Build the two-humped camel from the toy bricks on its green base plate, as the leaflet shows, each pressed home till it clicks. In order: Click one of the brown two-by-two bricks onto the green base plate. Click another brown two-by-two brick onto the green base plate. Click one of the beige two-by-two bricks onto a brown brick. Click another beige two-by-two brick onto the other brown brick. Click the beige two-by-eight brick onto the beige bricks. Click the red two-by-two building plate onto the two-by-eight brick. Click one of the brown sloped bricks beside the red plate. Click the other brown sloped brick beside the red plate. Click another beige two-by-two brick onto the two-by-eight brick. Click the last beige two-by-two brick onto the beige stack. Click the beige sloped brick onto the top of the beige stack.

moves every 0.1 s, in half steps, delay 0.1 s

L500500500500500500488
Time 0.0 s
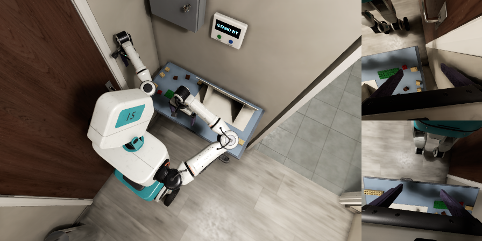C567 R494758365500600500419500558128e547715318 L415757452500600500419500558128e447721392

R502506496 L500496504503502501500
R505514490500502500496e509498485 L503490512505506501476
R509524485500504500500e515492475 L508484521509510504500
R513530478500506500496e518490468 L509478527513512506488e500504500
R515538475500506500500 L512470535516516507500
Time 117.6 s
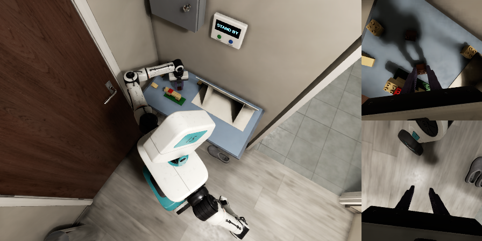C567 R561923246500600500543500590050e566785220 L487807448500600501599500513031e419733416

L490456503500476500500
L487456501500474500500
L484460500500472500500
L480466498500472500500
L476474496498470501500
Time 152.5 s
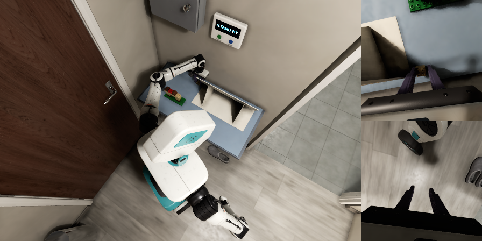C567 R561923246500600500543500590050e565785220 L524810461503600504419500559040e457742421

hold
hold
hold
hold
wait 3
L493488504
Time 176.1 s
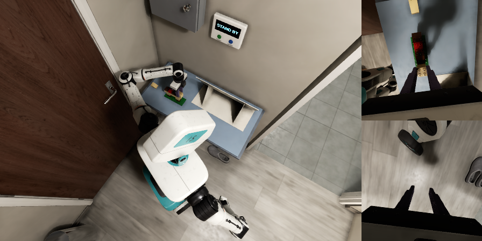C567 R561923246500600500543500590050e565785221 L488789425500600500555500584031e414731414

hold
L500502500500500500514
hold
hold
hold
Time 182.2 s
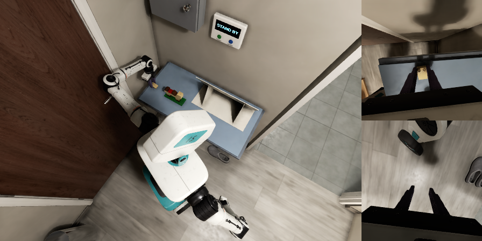C567 R561923246500600500543500590050e565785220 L436811459500600499549501587031e396719400

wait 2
L502486499
L505472497
L510458494
L516450488
L523440484500502500500
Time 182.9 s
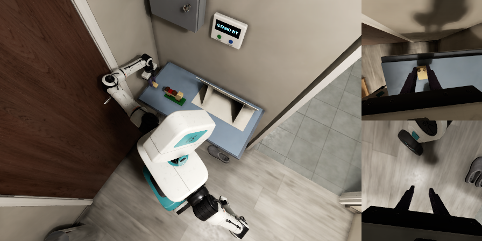C567 R561923246500600500543500590050e565785220 L438805458500600500548500587031e395718399

L528434481
L535436476e497506499
L542440472498502501500
L552450466
L558460460498502501500
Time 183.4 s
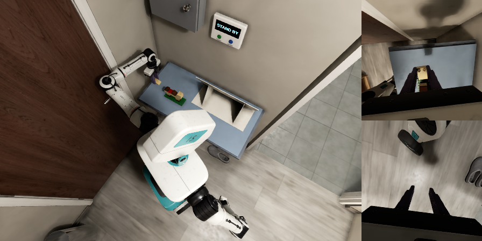C567 R561923246500600500543500590050e565784221 L446788452500600500550500587031e394718398

L564464459499504498500
L566468458
L566474458500502500500
L567480457500502500500
L569488456
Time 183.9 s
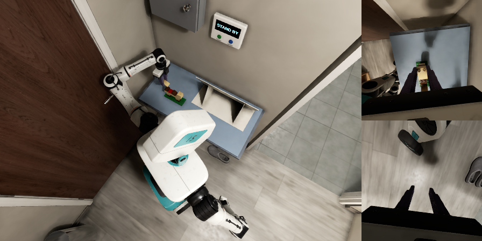C567 R561923246500600500543500590050e565785221 L463778441499600500552500586031e399721404

L569494456497502499500
L565504456497504499500
L559512459
L549518465
L538520474
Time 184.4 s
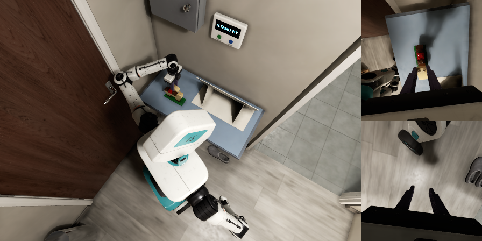C567 R561923246500600500543500590050e565785221 L481778429499600500554501584031e410727412

L525524483
L515526491
L507518496
L502506499
hold
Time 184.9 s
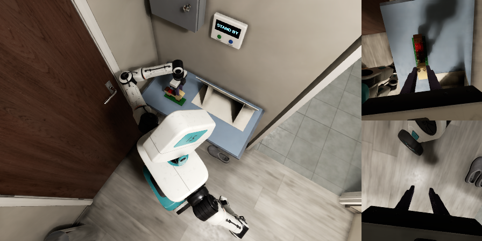C567 R561923246500600500543500590050e565785221 L488783425500600499554501584031e415730414

hold
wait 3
L502500499500502500500
L503502501
L503504501
L500504500
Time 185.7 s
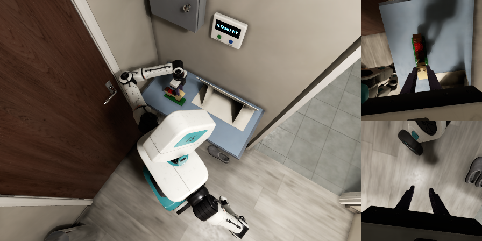C567 R561923246500600500543500590050e565785221 L488784425500600499554501584031e415730414

L500504500
hold
L500504500
hold
hold
hold
hold
L500502500
L500498500
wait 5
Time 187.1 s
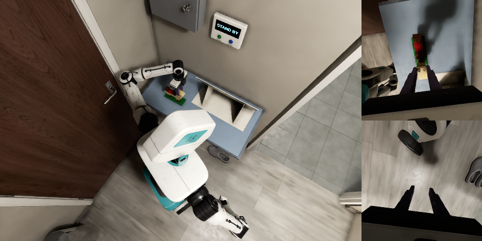C567 R561923246500600500543500590050e565785221 L488784425500600499554501584031e415730414

L499502498
L500504500
L498504501
hold
L500504500
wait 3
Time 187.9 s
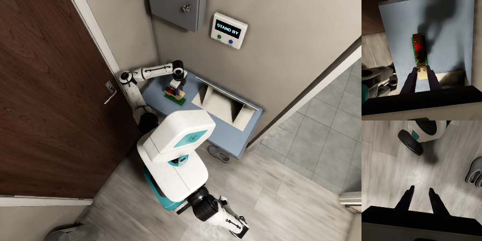C567 R561923246500600500543500590050e565785221 L488784425500600499554501584031e415730414

L500500500
L500498500
hold
L498498501
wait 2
L500502500
L500504500
